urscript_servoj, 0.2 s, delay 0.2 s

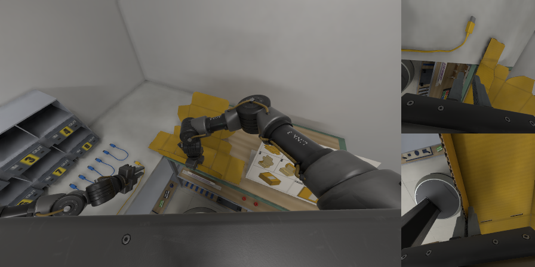R joints 73 -7 -112 82 -71 -12 116, 406 16 63, -3 -6 -100, 91 -41 0, 3. L joints 17 68 -81 129 18 -43 -32, 366 294 97, 62 -26 -74, 71 -21 67, 19. Torso joints 871. Base. Head -1 54. Camera 122 -1 756, 58 -1 -81, -2 -100 0
servoj([1.2793, -0.1303, -1.9607, 1.4399, -1.2466, -0.2144, 2.0164]) # right
rq_move(249) # right
servoj([0.3017, 1.1807, -1.4157, 2.2457, 0.3180, -0.7466, -0.5640]) # left
rq_move(210) # left
set_torso([0.871])
set_base([0.000, 0.000, 0.0000])
set_head([-0.0198, 0.9508])

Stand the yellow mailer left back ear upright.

servoj([1.2760, -0.1268, -1.9613, 1.4354, -1.2389, -0.2126, 2.0076]) # right
rq_move(255) # right
servoj([0.7724, 1.1084, -1.3780, 2.1750, -0.6013, -0.7077, 0.1285]) # left
rq_move(149) # left
set_base([0.000, 0.000, 0.0003])
